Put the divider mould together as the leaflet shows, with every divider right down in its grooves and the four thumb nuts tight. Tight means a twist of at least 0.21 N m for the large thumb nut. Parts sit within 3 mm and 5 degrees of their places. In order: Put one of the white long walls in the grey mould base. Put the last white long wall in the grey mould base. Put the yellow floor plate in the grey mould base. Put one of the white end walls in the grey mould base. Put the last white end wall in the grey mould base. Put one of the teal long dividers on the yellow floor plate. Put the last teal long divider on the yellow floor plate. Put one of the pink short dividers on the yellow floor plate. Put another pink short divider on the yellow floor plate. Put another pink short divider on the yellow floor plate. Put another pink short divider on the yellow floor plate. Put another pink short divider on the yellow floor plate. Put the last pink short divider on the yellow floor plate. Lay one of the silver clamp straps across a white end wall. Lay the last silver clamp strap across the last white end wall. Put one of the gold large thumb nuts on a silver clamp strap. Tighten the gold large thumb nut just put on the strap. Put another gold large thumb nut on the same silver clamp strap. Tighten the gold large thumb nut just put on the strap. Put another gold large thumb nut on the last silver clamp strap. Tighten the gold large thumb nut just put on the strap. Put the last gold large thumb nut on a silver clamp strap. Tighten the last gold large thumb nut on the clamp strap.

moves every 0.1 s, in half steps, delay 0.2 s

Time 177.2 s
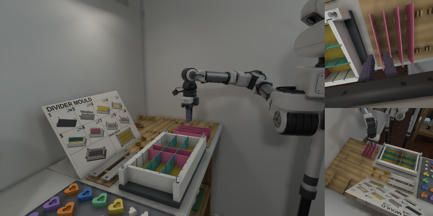C514 R534571470499600500541500591020e624524482

R533512566
R527524549
R517534529
R508540515
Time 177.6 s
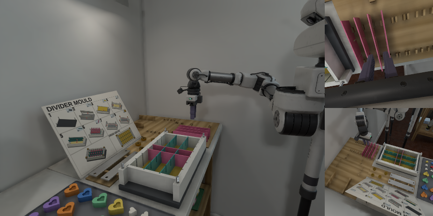C514 R541572485499600500541500591020e631527481

R501540504
R500536500
R500526500
R500518500
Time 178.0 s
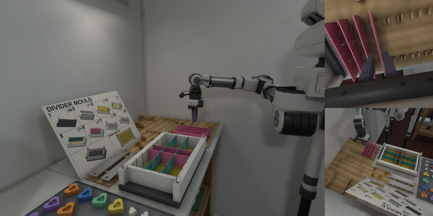C514 R543580488500600500541500591020e633531481

R500510498
R500504498
hold
hold
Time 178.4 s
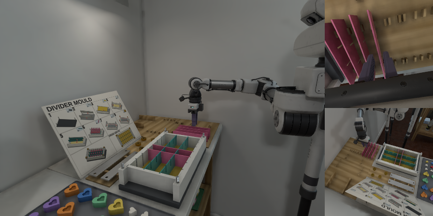C514 R543584488500600500541500591020e633532482

R500510500
R500520500500502500503
R500530500
R500532502
R500532502
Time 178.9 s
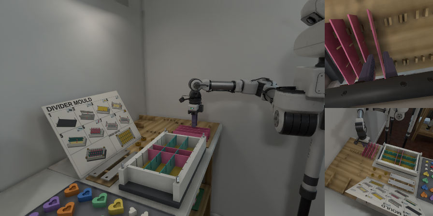C514 R543586488500600500542500591020e633534482

R502526500500500500503
R502520500500500500503
R500512500500500500503
R500506500500500500503
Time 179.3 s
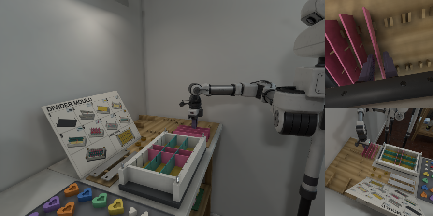C514 R543592488500600500542500591020e634537482

R500502500500500500495
R500500500500500500477
hold
hold
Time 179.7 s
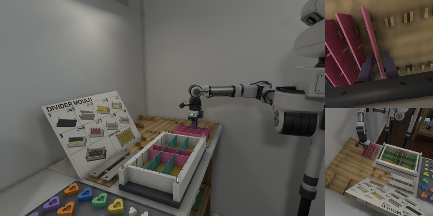C514 R543594488500600500542500591011e634537482

hold
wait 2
R502486500
R502472500
R502456500
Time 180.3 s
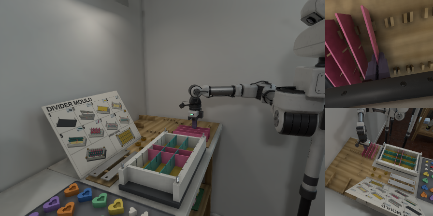C514 R543592488500600500542500591002e634537482

R500448502e500484498
R500442500
R498440499
R498438499
